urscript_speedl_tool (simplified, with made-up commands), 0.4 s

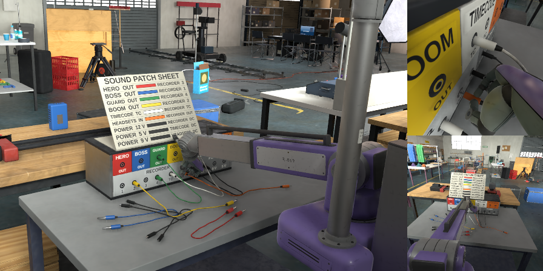R -53 707 1806, -44 87 22, 73 20 65, 0, tips 18 37 105, 19 55 103, 7 32 70, -8 29 64, -17 31 57. Base. Camera 751, 1 28 96, 100 -4 0

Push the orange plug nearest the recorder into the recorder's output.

speedl(in_tool([0.016, -0.001, 0.008, 0.00, 0.00, 0.00]), a=5)
rq_move(255)
set_thumb([0.000, 0.000, 0.000])
set_index([0.000, 0.000, 0.000])
set_middle([0.000, 0.000, 0.000])
set_ring([0.000, 0.000, 0.000])
set_little([0.000, 0.000, 0.000])
set_base([0.000, 0.000, 0.000])
